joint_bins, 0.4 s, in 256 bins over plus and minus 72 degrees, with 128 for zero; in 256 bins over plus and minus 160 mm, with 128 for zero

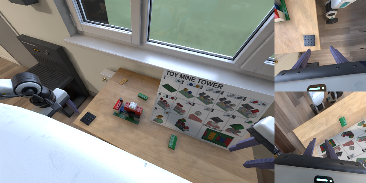R joints 115 69 -123 135 -90 77 104, 320 -272 175, 0 0 -100, 65 76 0, 40. L joints 89 110 -116 134 -110 70 -63, 221 426 81, 0 0 -100, -100 1 0, 86. Torso joints 396. Base. Head 22 52. Camera 140 28 593, 57 23 -79, 38 -93 0

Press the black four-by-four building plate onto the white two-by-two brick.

128 128 128 128 128 128 128 81 128 128 128 128 128 128 128 171 128 130 128 116 128 128
